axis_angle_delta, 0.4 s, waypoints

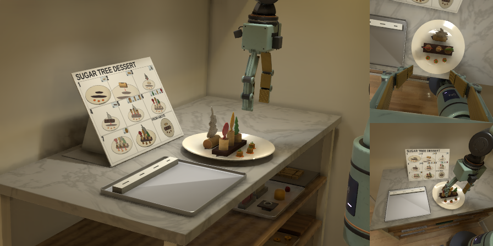R 472 73 188, 1 0 -100, -41 -91 0, 126. Base. Camera 583 1933 608, 6 -96 -26, -100 -7 4

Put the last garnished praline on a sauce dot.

position: -1.6 -0.6 3.9; rotation: -0.16 0.95 0.28 0.6; gripper: 17.6
base: 0.0 0.0 0.0
